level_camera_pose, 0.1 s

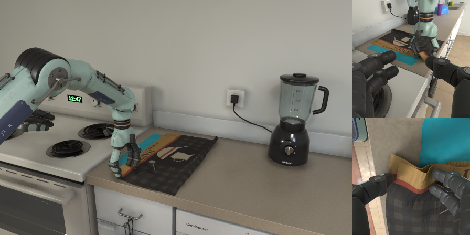R -195 544 979, 0 100 3, 44 -3 90, 66, tips 0 -43 176, 15 46 178, -15 46 177. L -490 367 997, 95 27 16, 16 0 -99, 50, tips 0 37 176, 15 -36 178, -15 -35 178. Camera 569, 0 32 95, 100 -1 0
R451636495500600503544497590066t500500500i500500500m500500500 L377592499595527516516500401050t500500500i500500500m500500500

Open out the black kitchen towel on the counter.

R451633495501600502545498589072t500498501i500502500m500503501
